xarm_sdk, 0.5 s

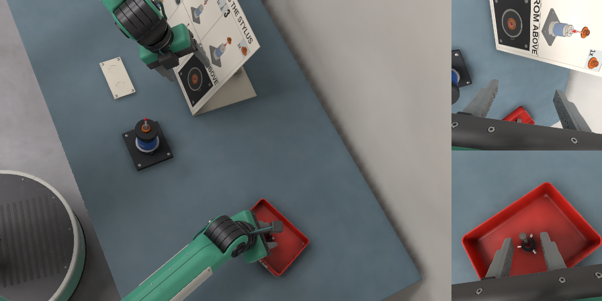R 790 -305 33, 62 3 -78, 8 -100 2, 40. L 677 76 236, 48 -14 -86, 87 -7 49, 81. Camera 483 -502 1232, 21 34 -92, 95 -28 11
right.set_servo_cartesian([790.0, -305.1, 33.1, 178.7, -38.5, 5.2])
right.set_gripper_position(308)
left.set_servo_cartesian([677.0, 76.2, 236.5, 150.2, 5.0, 82.4])
left.set_gripper_position(629)

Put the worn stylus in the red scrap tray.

right.set_servo_cartesian([749.1, -307.8, 83.5, 179.1, -38.1, 4.5])
left.set_servo_cartesian([676.7, 76.1, 236.7, 150.2, 5.0, 82.4])
